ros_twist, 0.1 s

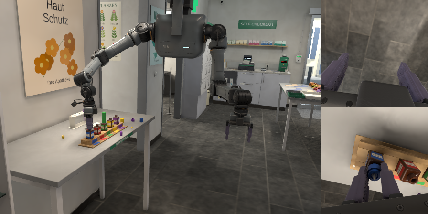R 476 -410 985, 0 0 -100, -92 -39 0, 25. L 465 420 1026, 0 0 -100, 0 -100 0, 94. Base. Camera 1745 386 1473, -93 -27 -24, -29 96 3

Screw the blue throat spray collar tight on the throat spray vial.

right_twist: {linear: {x: 0.000, y: 0.000, z: 0.000}, angular: {x: 0.00, y: -0.01, z: -2.21}}
right_gripper: {position: 0.000}
left_twist: {linear: {x: 0.000, y: 0.000, z: 0.000}, angular: {x: 0.00, y: 0.00, z: 0.00}}
left_gripper: {position: 0.094}
cmd_vel: {linear: {x: 0.000, y: 0.000}, angular: {z: 0.00}}
